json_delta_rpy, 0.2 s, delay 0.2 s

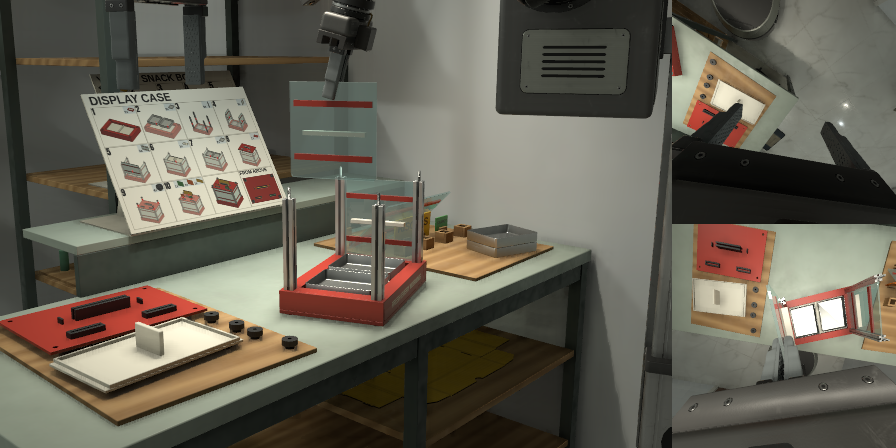R 442 -57 386, 26 1 -97, 2 -100 0, 4. L 432 421 427, 0 0 -100, 0 100 0, 110. Base. Camera -50 1121 454, 37 -90 -22, -92 -38 0

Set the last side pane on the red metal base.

{"right": {"position": {"x": 1.0, "y": -0.2, "z": -3.3}, "grip": 0.00}}
